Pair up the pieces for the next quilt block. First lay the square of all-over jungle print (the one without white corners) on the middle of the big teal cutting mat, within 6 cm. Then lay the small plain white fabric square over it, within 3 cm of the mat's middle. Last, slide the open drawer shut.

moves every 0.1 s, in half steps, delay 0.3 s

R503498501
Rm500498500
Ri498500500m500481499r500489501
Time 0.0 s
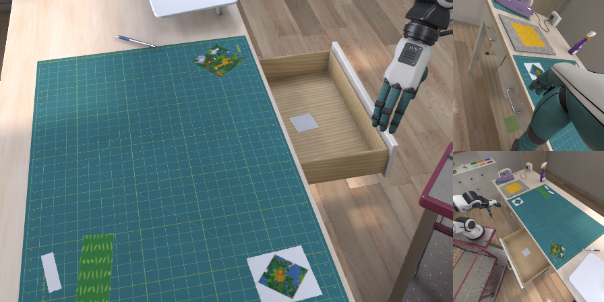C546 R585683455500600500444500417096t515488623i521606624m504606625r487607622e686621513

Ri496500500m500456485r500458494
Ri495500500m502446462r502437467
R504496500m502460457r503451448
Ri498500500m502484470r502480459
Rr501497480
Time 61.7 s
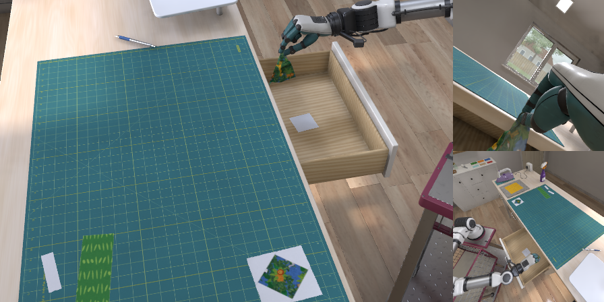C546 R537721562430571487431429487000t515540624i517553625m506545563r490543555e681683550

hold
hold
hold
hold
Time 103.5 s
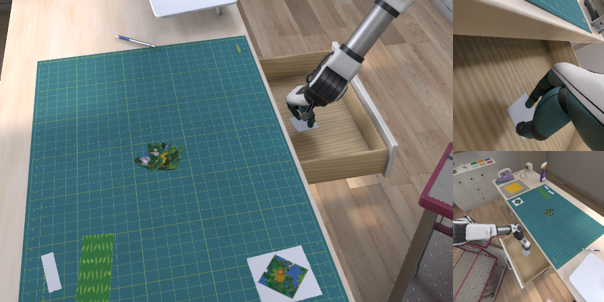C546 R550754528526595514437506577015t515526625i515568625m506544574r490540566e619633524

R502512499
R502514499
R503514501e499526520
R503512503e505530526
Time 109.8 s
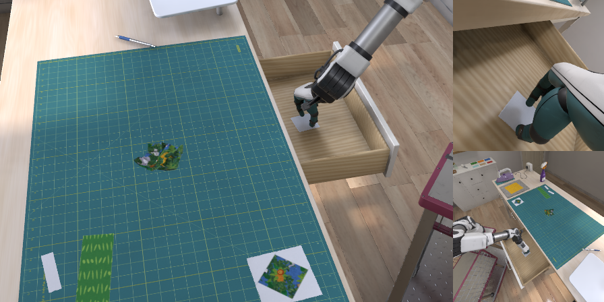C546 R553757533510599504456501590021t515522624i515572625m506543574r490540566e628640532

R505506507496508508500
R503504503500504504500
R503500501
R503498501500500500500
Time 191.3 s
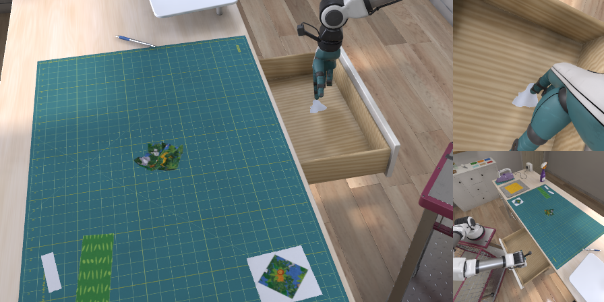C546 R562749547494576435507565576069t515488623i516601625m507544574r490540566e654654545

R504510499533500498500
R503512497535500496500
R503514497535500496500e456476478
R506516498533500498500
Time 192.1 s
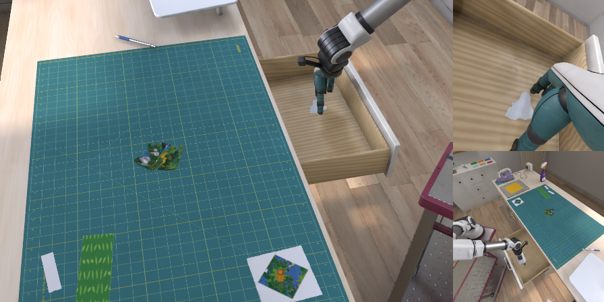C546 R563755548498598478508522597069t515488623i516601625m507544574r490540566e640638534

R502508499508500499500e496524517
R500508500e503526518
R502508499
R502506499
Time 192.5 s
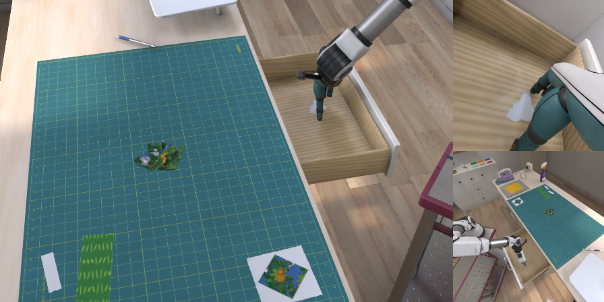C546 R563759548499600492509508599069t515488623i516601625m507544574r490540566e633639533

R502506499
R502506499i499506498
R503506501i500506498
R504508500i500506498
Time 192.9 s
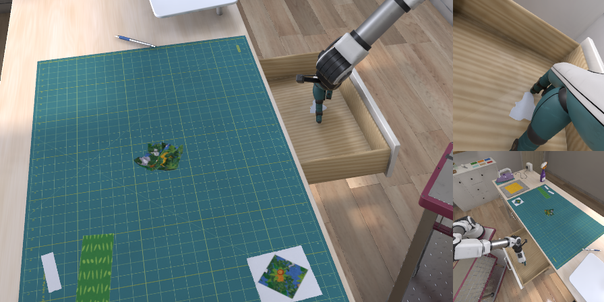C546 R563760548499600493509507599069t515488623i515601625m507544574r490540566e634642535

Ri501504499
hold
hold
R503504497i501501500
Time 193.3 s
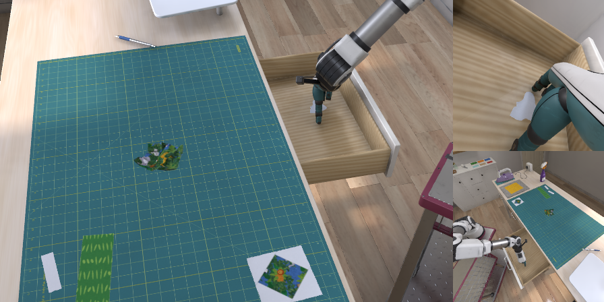C546 R563761548499600494508506599072t515488623i515607623m507544574r490540566e633643536

R502504493
R503502490i501500500
R502502489i501498501
R501500485i501496502
R500496483i500494503
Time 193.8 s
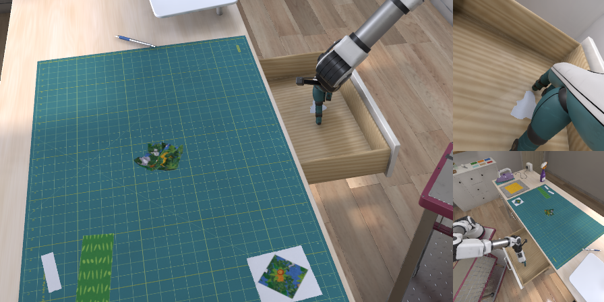C546 R563761547499600494509506599073t515488623i515609622m507544574r490540566e632643536

R501494485i500492503
R500494487i500493503
R500492487494502502500
R499490485492502501500
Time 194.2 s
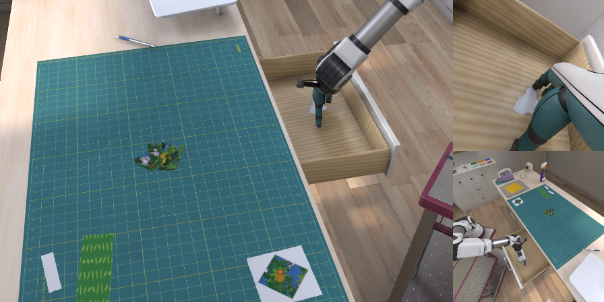C546 R562761544499600493509507599073t515488623i515609622m507544574r490540566e632642535

R501490487492500501500i500499500
R502490489490500502500i500502500
R502488489488500502500i500503499
R500486489485500501500
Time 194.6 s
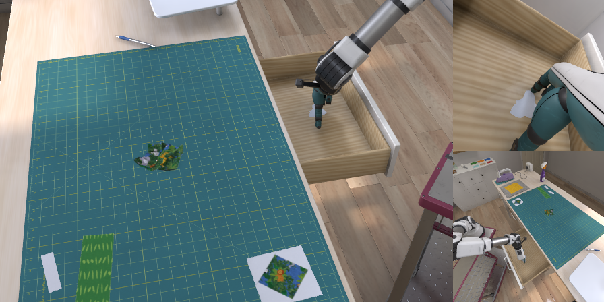C546 R562760541499600490509510599070t515488623i515603625m507544574r490540566e632641535

R501488491485500501500
R502488493484500502500
R502488493482498503500i500503499
R502488493482500503500
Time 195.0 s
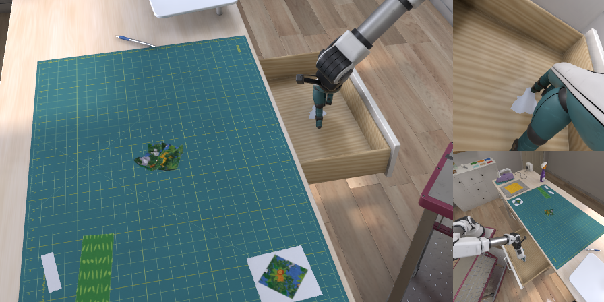C546 R562758538498598482509518598070t515488623i515603625m507544574r490540566e635641535

R500488494479500501500
R501490497479500501500
R500490500478500504500
R500490500477500502500
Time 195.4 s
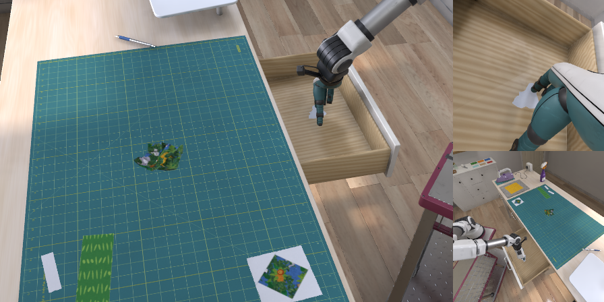C546 R561756536497595470509530595071t515488623i515605624m507544574r490540566e640641536

R500488500477500502500
R502488499479500501500
R502490499480500503500
R501490502478500504500
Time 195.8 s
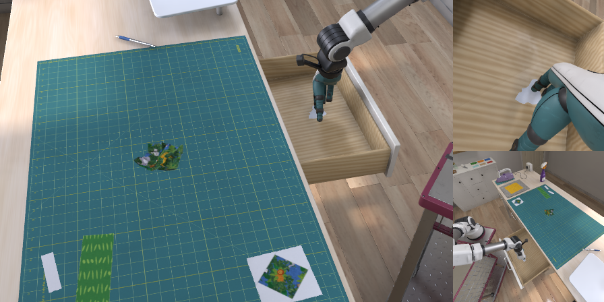C546 R561754535496589455508545589072t515488623i515606624m507544574r490540566e645645539

R503490501477500502500
R503492501477500502500
R503494501480500503500
R501492502482500503500
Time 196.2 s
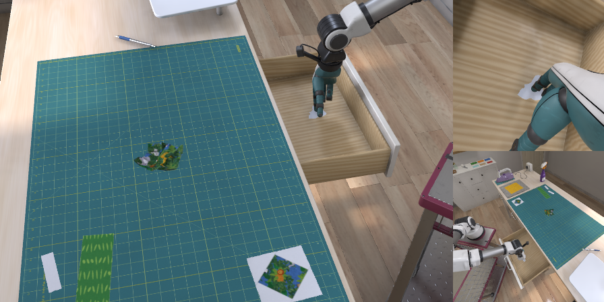C546 R560752535494581442507558581072t515488623i515606624m507544574r490540566e650650542

R503492503481500501500
R503494501484498502500
R502496499488498502500
R499496498492500501500
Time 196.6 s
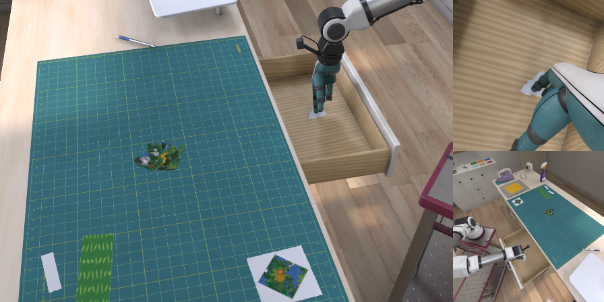C546 R560750534493572430506570571072t515488623i515606624m507544574r490540566e654656546

R502496499
R502498499498500501500
hold
hold
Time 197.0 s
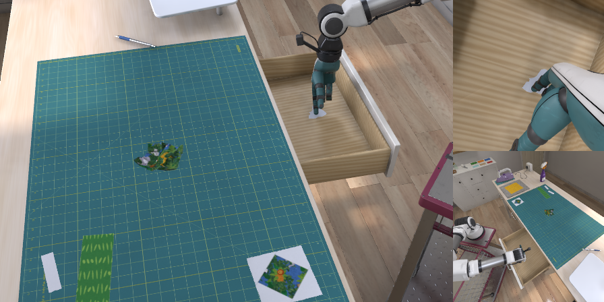C546 R560749534493565424505576564072t515488623i515606624m507544574r490540566e655661548

R503496503503500503500
R504496505507500506500
R505494507512500508500
R504494509515500511500
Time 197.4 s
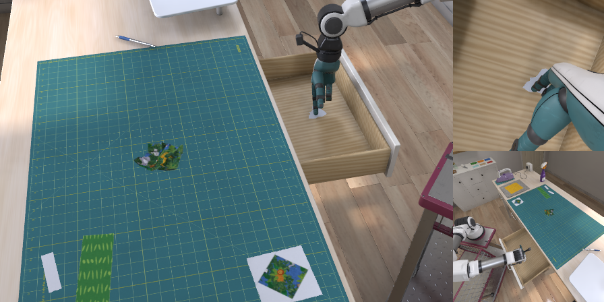C546 R560749534493564423505577564072t515488623i515606624m507544574r490540566e655661548

R505494513519500516500
R504494516524500519500
R504494518527500522500
R504494518528500524500e528472483
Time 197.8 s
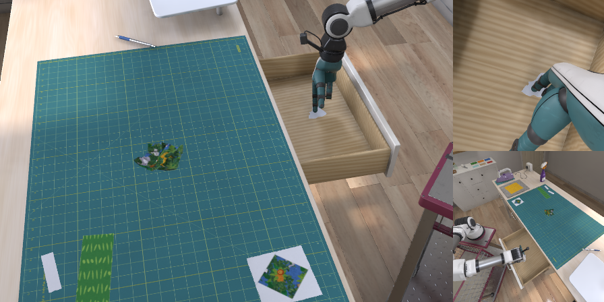C546 R560749536489569429501572569072t515488623i515606624m507544574r490540566e658658546

R504494518525500522500
R503494514525500521500
R504494511522500518500
R505494509518500515500
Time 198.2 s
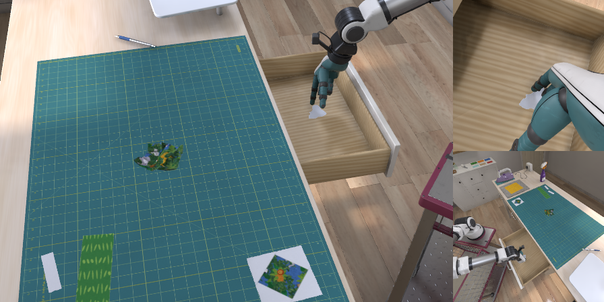C546 R560749540478579443491557582072t515488623i515606624m507544574r490540566e664652543

R505496507512500510500
R504496505509500507500
hold
hold
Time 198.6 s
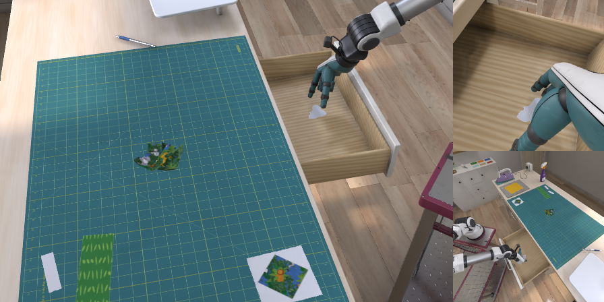C546 R560749543468583455484542589072t515488623i515606624m507544574r490540566e667646540

R503498501501500502500
hold
hold
hold
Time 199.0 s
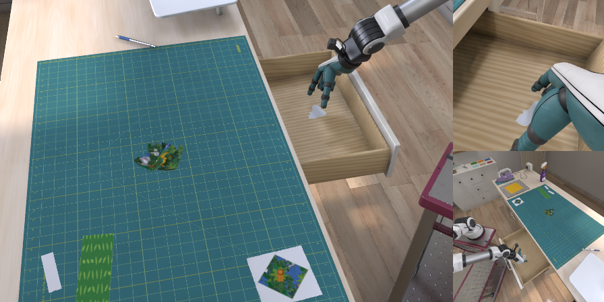C546 R560748544465584459482537591072t515488623i515606624m507544574r490540566e668646539

Ri501500500m499500504
Ri504500501m498505523
Ri506500501m498528544
Ri507501500m501552543
Ri502499500m504551525
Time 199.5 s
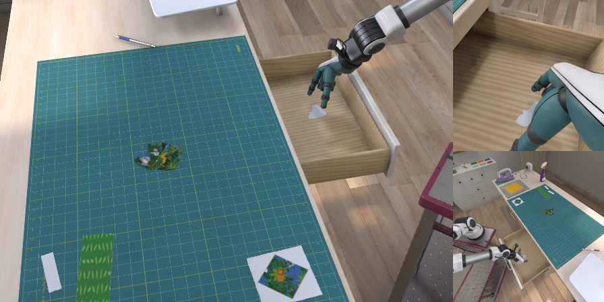C546 R560749544464584459482537591071t515488623i516606624m506543575r490540566e668646539

Ri502501500m500532505
Rm500517500
hold
Ri501500500m500501500
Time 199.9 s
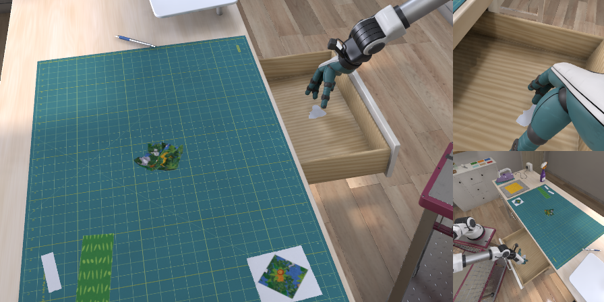C546 R560749544464584459482537591094t515488623i523604625m506590626r490540566e668646539

Rt500504501i500497501m500495500
Rt500502501i500499501m500498500
hold
Rt500503501i500498500m500498500
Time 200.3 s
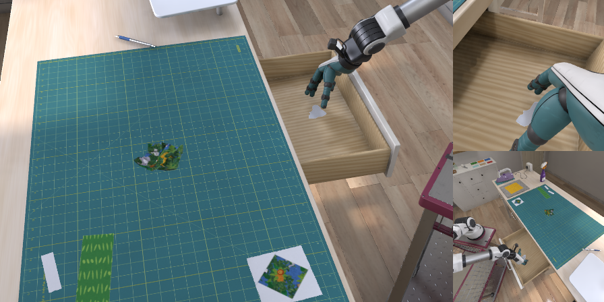C546 R560749544464584459482537591096t515488623i524604625m506606625r490540566e668646539

Rt500506502i500499501
R503498501t500502500i500498500
Rt500503500i500498500
Ri500497500m500497500
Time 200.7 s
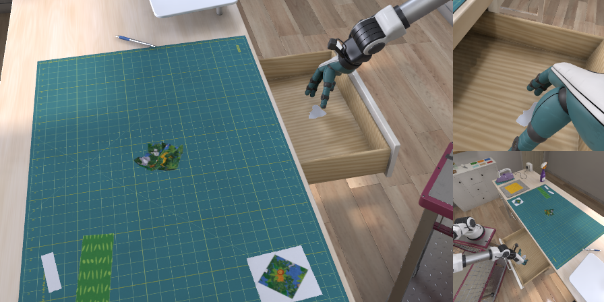C546 R560749544465584459482537591096t515491624i524602625m506603625r490540566e668646539

R500500500t500503500
Rt500503500i500496500m500496500
R503500501i500499500m500499500
Rt500507501i500497500m500497500r500500498
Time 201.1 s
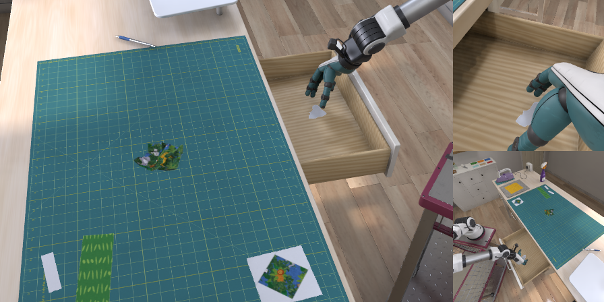C546 R560749544465584459482537591088t515496625i524599626m506600625r490540566e668646539

R503500501t500503500i500496500m500495500r500500501
R502500499r500500501
R502500499t500501499i500496500m500495500
R502500499t500502500i500496500m500495500
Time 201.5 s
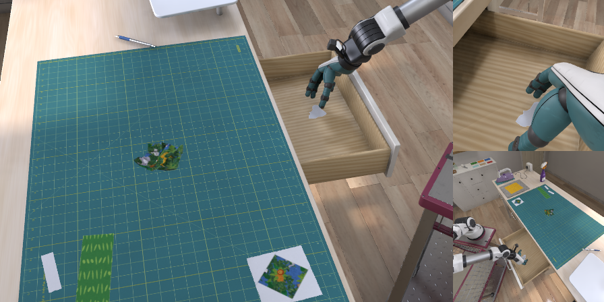C546 R560749544464584459482537591081t515500625i524596626m506596625r490540565e668646540

R502500499t500503500i500496500m500495500
R502500499t500504500i500496500m500495500
R503502501i500496500m500495500
R503502501t500508500i500496500m500495500
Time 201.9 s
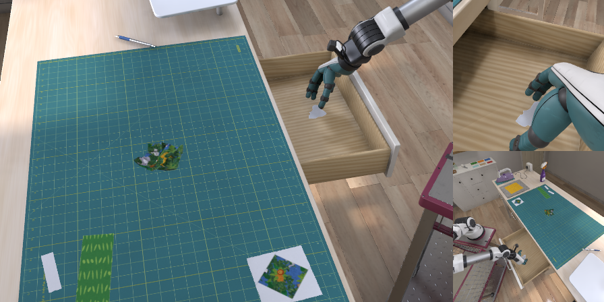C546 R560750544465584459482537591072t515503625i524590626m506590625r490540566e668647540

R502502499t499504500i500496500m500495500
Rt500508500i500496500m500495500
R502502499t500503500i500495500m500495500
R503502501t500508500i500495500m500495500
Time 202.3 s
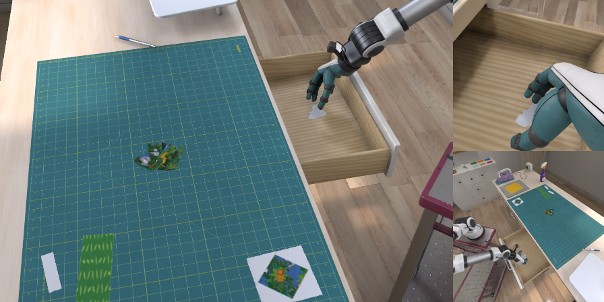C546 R560751544465584459482537591061t515508625i524585626m506583625r490540566e668648540

R503502501t500503500i500495500m500495500
R504502500t500504500i500495500m500495500
R502502499t500504500i500495500m500495500
R502504499t500504500i500494500m500495500
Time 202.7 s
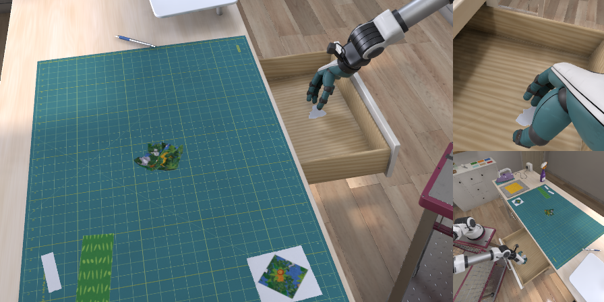C546 R560752544464584459482537591048t515515625i524579626m506577625r490540566e667648541

R502504499t500505500i500494500m500495500
R502502499t500505500i500494500m500495500
R503502501t500505500i500494500m500496500
R503504501t500506500i500494500m500495500
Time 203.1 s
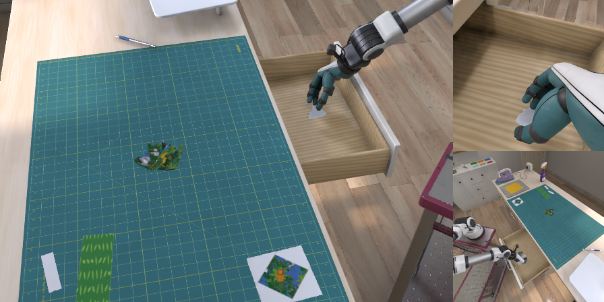C546 R560753544465584459482537591036t515520625i524572626m506570625r490540566e667649541

Rt500506500i500495500m500496500
R502502499t500506500m500497500
R502504499t500504499i500497499m500498499r500500499
R502504499t500508498i500495499m500496499r500500498
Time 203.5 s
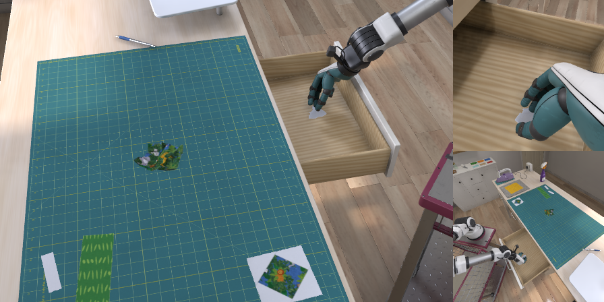C546 R560754544464584459482537591023t515526625i524565626m506565625r490540566e667650542

Rt499501500i501500500m501500500r499500500
R503498501i500502500m500501500r500500501
hold
hold
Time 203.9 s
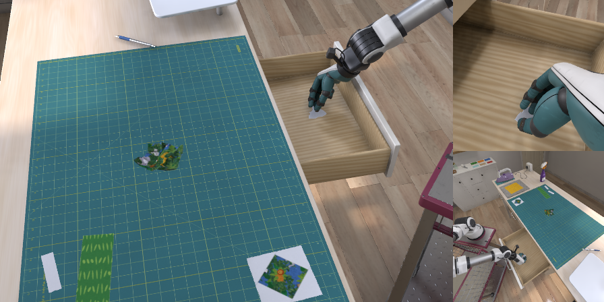C546 R560755544464584459482537591012t516533624i524560625m506561625r490540565e667651542

R501494497503502497500
R500488496507504491500
R500486489510506488500
R502486482513508482500
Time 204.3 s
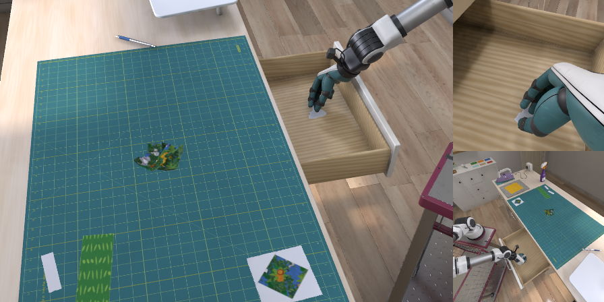C546 R560756544465584459482537591014t515533625i524562625m506561625r490540566e667651542

R500490472517510477500
R499492468520510473500
R498494467522512473500
R498496467522512473500
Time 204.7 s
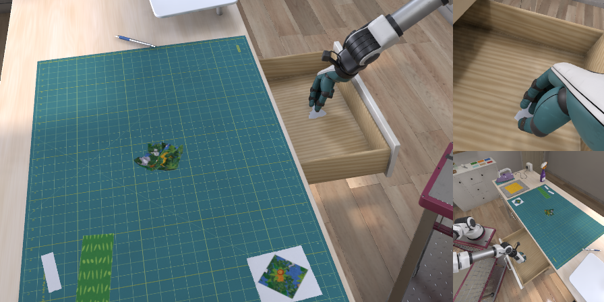C546 R560754542471590466489532594014t515533625i524562625m506561625r490540566e660646540

R500498470521510475500
R500498477516508479500
R502498482511506485500
R500498487508504488500
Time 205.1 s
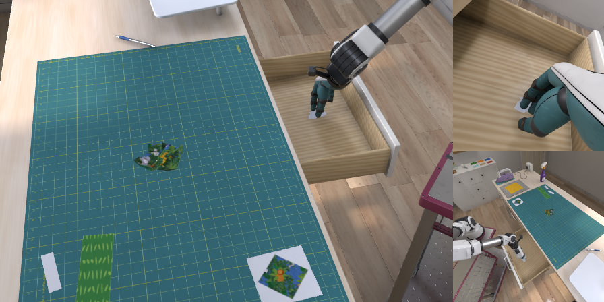C546 R560753535487598482502518598014t515533625i524562625m506561625r490540566e643639535

hold
hold
R504498500500500500500
hold
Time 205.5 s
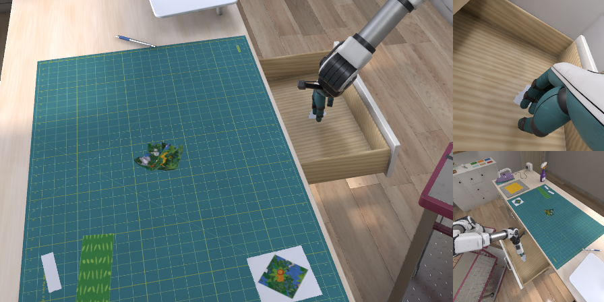C546 R560753532498600492508508599014t515533625i524562625m506561625r490540566e631638532

hold
Rt500495501i500506502m500497498
Rt500482502i499521503m499486486
R502496499t500471501i496533501m499480467
Rt501463498i495531498m500489460
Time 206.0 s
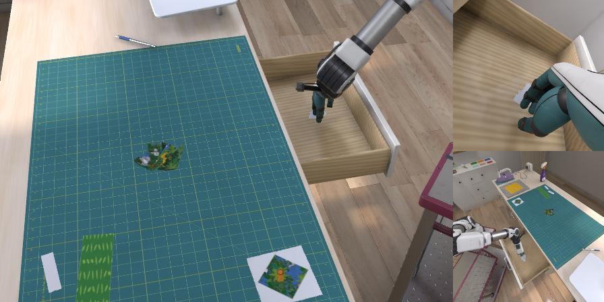C546 R561754532499600493509507599014t515533625i524562625m506561625r490540566e630638532

Rt501472497i495522496m501498469
Rt500484497i495511497m501501484
Rm501500493
hold
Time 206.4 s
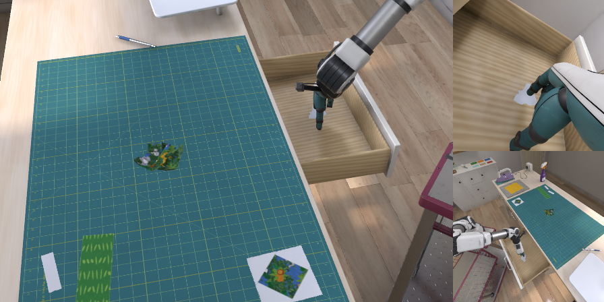C546 R561754532499600493509507599058t515498626i519598626m505543585r490540566e630638532

R503498501m500500499
R503506501
R503512501
R501516502
R501516502
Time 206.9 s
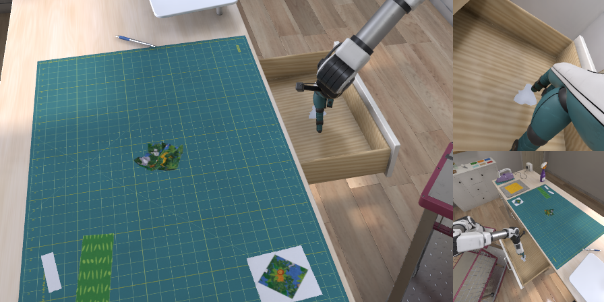C546 R561754532499600493509507599071t515488623i515605624m506544574r490540566e630638532

R503514501
R502512499
R502508499
R502506499
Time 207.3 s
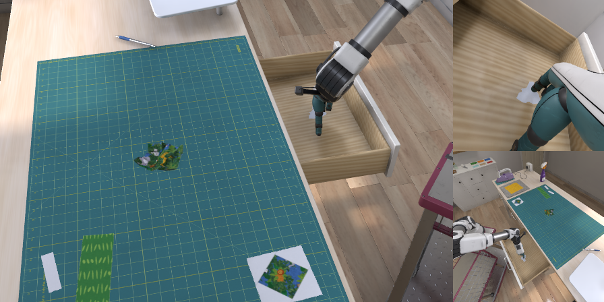C546 R560757532499600493509507599072t515488623i515605624m506544574r490540566e629641533

R503504501
hold
R501500504
R502500506
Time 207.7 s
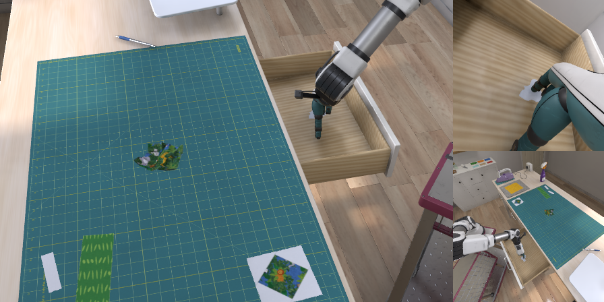C546 R560760532499600493509507599072t515488623i515605624m506544574r490540566e628643534

R504500509i500501500
R503500514
R503502518
R501500521
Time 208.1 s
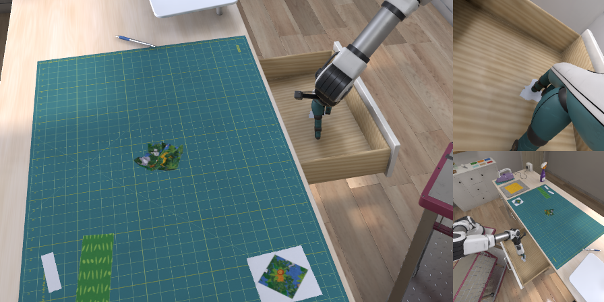C546 R560760532499600493509507599072t515488623i515605624m506544574r490540566e627643535

R502500523i501500500
R503500525
R503500525
R503500525
